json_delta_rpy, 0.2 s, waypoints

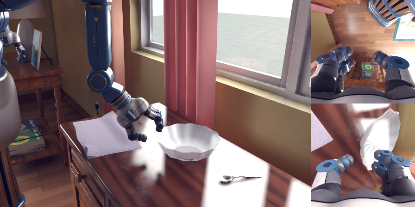R 147 -644 81, 16 -62 -77, 18 -74 64, 40, tips 0 -32 116, 15 31 117, -15 30 117. L 380 3 224, 9 -10 -99, -70 70 -13, 40, tips 0 32 116, 15 -31 118, -15 -30 118. Camera -658 -856 483, 91 22 -35, 23 -97 0

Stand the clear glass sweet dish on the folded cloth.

{"right": {"position": {"x": 4.1, "y": -8.2, "z": -13.7}, "rotation": {"roll": 0.1, "pitch": 0.2, "yaw": -0.2}, "thumb": {"thumb_x": 0.0, "thumb_y": 0.0, "thumb_z": -0.4}, "index": {"index_x": 0.0, "index_y": 0.1, "index_z": 0.0}, "middle": {"middle_x": 0.0, "middle_y": 0.1, "middle_z": 0.0}}, "left": {"position": {"x": 0.5, "y": -0.1, "z": -0.2}, "rotation": {"roll": 0.0, "pitch": -0.1, "yaw": 0.0}, "thumb": {"thumb_x": 0.0, "thumb_y": 0.1, "thumb_z": 0.0}, "index": {"index_x": 0.0, "index_y": -0.1, "index_z": 0.0}, "middle": {"middle_x": 0.0, "middle_y": -0.1, "middle_z": 0.0}}}
